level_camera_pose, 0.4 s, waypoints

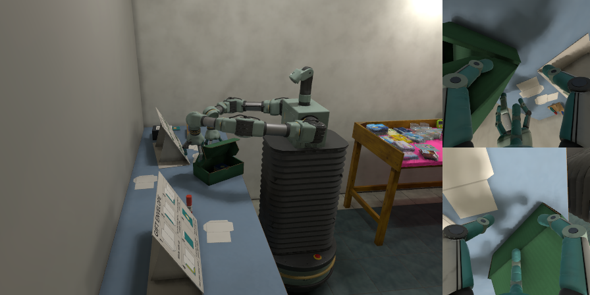R -43 812 1811, 8 99 -7, 70 -10 -71, 84, tips 0 -50 147, 43 25 147, -43 25 146. L -138 757 1677, 0 95 31, -100 0 -1, 100, tips 0 58 147, 55 -19 146, -50 -29 147. Base. Camera 896, 0 40 92, 100 0 0
R489703703508599493570490429084t500500500i500500500m500500500 L465689669500595531400500499100t500500500i500500500m500500500 B500500500

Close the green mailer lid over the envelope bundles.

R489703703508599493570489429084 Li497492500m500499500
